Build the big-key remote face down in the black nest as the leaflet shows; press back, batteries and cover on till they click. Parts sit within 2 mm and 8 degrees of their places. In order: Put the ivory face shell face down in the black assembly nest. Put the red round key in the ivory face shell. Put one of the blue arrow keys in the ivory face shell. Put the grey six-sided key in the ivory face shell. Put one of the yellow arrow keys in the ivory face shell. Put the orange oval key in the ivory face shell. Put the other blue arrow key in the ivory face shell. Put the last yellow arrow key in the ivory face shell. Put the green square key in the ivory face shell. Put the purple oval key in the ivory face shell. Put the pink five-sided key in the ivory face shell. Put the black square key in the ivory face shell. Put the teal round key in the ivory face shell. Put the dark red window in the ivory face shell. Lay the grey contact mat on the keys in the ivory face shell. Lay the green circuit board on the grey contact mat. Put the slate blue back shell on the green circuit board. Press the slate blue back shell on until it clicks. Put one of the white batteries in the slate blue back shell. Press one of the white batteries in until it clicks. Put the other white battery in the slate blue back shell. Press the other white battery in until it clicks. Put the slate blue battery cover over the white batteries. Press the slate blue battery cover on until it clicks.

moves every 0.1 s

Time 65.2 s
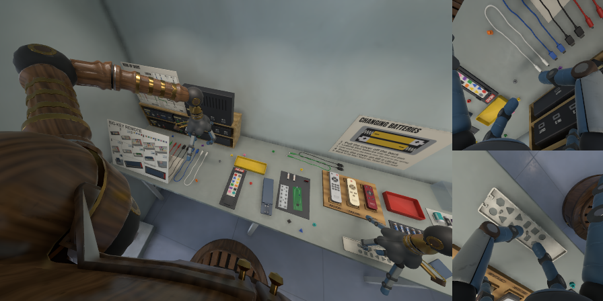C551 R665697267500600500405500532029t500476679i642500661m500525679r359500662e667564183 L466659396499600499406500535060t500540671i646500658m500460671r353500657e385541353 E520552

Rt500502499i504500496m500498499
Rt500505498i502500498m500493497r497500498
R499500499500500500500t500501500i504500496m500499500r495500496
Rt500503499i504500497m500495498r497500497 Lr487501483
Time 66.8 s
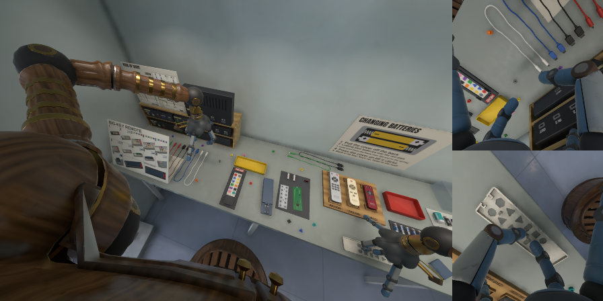C551 R665700267500600500405500530018t500481678i646500657m500519678r356500660e668566184 L466659396499600499406500535060t500540671i646500658m500460671r353500657e385541353 E520552

R500502499t500504499i498500502m500495498r500500499 Lr487499483
Rt500500501i500500499m500501500r497500497 Lr487499483
R499500500t500501500i502500498m500499500r495500496
R499500500t500502499i501500499m500497499r496500496 Lr487500483
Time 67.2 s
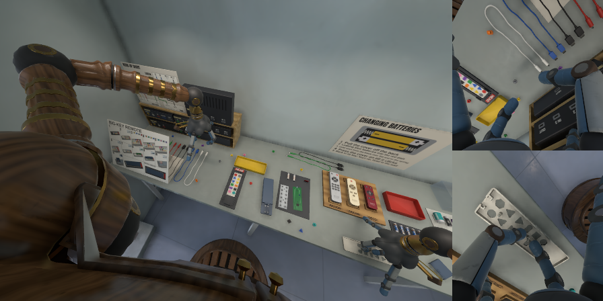C551 R666701267500600500405500530016t500482679i642500661m500518678r360500663e668567184 L466659396499600499406500535060t500540671i646500658m500460671r353500657e385541353 E520552

Rt500503500i504500496m500499501r494500495 Lr487500483
Rt500504500m500497501 Lr487500483
Rt500503501
Rt500504500m500496500
